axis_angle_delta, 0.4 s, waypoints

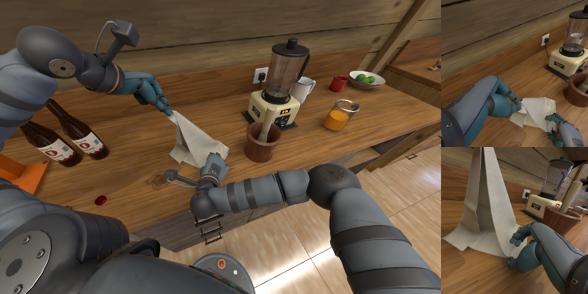R 379 211 23, 34 43 -84, 94 -9 33, 30, tips 15 24 124, 24 69 125, 6 70 125, -10 40 66, -21 39 60. L 373 318 245, 21 -37 -91, -87 -50 0, 0, tips 15 -39 125, 16 -52 126, 6 -45 63, -10 -43 56, -22 -42 51. Camera 124 37 488, 59 28 -76, 43 -90 0

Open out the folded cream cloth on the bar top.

right position: -0.2 0.1 -0.2; gripper: 1.7; thumb: 0.0 0.6 0.0; index: 0.0 -0.8 0.0; middle: 0.0 -0.7 0.0; ring: 0.0 0.0 0.1; little: 0.1 0.0 0.0
left position: 0.0 0.0 0.0; thumb: 0.1 -1.5 -0.5; index: 0.2 1.4 -0.5; middle: 0.0 0.0 0.0; ring: 0.0 0.0 0.0; little: 0.0 0.0 0.0
